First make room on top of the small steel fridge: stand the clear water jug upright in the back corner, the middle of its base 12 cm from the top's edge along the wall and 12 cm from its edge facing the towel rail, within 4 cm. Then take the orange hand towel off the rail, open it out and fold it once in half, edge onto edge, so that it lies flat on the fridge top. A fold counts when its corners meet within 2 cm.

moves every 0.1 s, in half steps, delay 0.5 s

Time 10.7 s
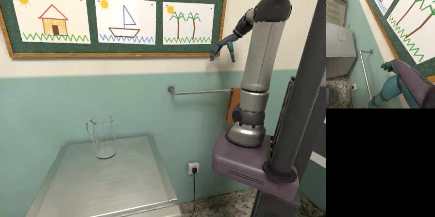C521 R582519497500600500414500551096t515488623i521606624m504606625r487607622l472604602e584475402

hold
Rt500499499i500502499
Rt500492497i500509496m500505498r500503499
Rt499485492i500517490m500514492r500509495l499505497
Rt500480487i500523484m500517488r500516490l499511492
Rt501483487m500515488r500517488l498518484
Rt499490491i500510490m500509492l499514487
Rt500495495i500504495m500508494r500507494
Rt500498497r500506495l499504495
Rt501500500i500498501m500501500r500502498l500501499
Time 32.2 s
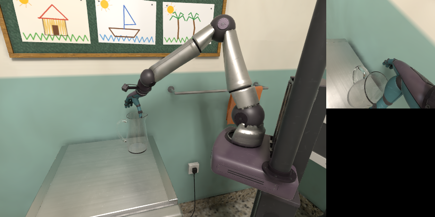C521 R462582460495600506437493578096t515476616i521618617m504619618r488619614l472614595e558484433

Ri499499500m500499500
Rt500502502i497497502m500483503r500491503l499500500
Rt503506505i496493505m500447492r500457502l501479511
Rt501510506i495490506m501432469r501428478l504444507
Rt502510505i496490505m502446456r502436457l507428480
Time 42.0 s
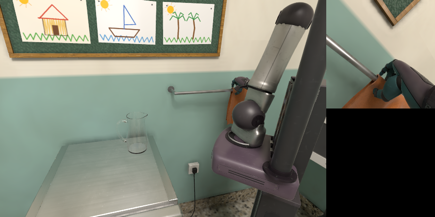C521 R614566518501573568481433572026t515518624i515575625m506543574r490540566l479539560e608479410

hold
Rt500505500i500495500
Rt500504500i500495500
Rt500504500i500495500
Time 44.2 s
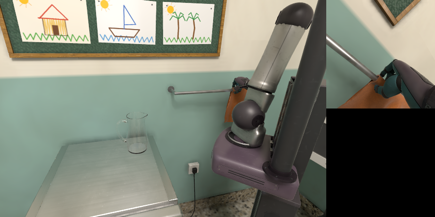C521 R614566518501573568481433572010t515528625i515562627m506544570r490540561l479539555e608479410

R501492494m500500497l500501499
R499490492m500501498r499501499l500501499
R500486488m500501498
R500484488r500501499l500501499
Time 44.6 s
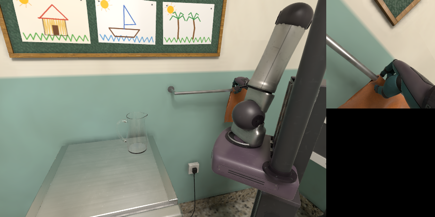C521 R614566518501573568481433572010t515528625i515562627m506544566r490540558l479539553e607479410

R500484486r500502499l500501499
R498484488
R498486488
R497488492
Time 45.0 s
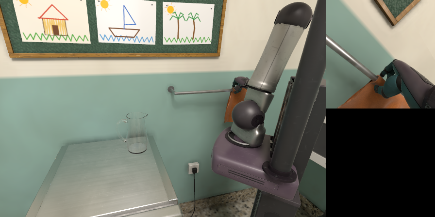C521 R614566517501573568481433572011t515527625i515562627m506545563r490541557l478541552e606478409

R497490493
R499492494
R499492492i502489496
R499490492
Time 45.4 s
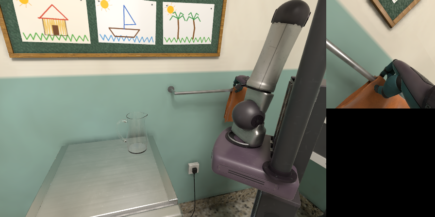C521 R615563515501573568481433572006t515530624i516558626m506545562r490543556l478542551e601477407

R504476499491496505500t501508498
R511458506478490509500e464494485
R521442511468486514500e470496484
R526434514459484516500
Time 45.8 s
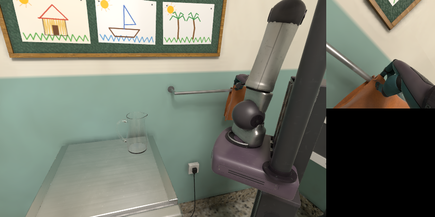C521 R614561514501573568481433572000t516536623i516555625m506545562r490543556l478542551e598476406

R532430515457484516500
R534428515457484516500
R538426514461488517500i501490496
R542422514463490515500
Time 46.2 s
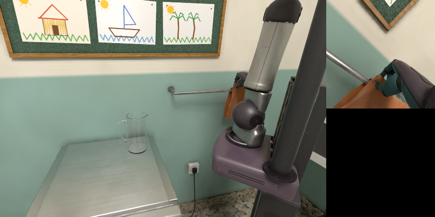C521 R615556514494579561480439577000t516536623i517555625m506545562r490543556l478542551e593476404

R547418513467492516500
R549414513470492514500e563514523
R545414509476494515500e555514524
R536412499484494516500i502490497e542512520
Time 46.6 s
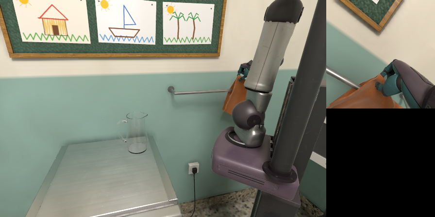C521 R620545516481589541478455587000t516536623i516554625m506545562r490543556l478542551e596476404

R524408487496494516500
R512404475506496515500
R503402466512496516500t500510497i501490496
R496404459514494514500i501490496
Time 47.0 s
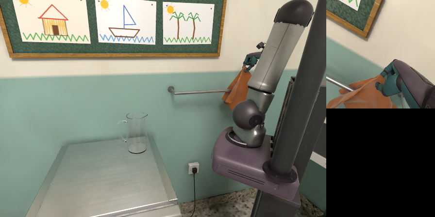C521 R627531517472593525476469592000t516536624i516554625m506545562r490543556l478542551e606478406

R490412446508490511500
R480424428501486506500e462490486
R468436411490480501500
R458450399482474497500
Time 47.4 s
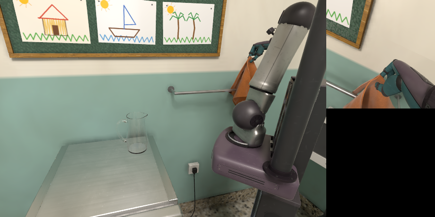C521 R630516514464590524477466591000t516535624i517553625m506545562r490543556l478542551e607479406

R441472403479472493500
R425494416479470493500
R404520438481468491500
R389540458483468491500
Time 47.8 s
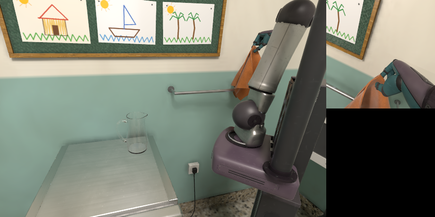C521 R627503504458588523472463589000t516535624i516553625m506545562r490543556l478542551e602477403

R379554468487468492500
R374560474489468494500
R374562476489470494500e399508512
R374564476489470492500
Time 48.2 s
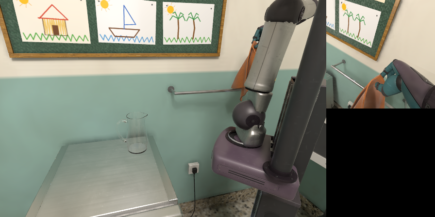C521 R616500489460591507457474587000t516535624i516553625m506545562r490543556l478542551e590475403

R374562476489470492500
R376564474491470493500
R383568473491468495500
R391576468493466495500
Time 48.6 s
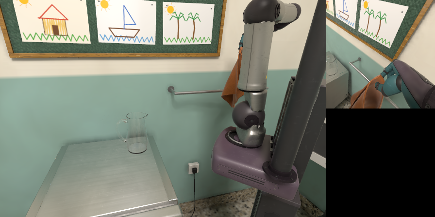C521 R597509484463593494442482579000t516535624i517553625m506545562r490543556l478542551e573476406

R404588462495466495500
R415598457496466497500
R422604454498464498500
R426606453498464498500
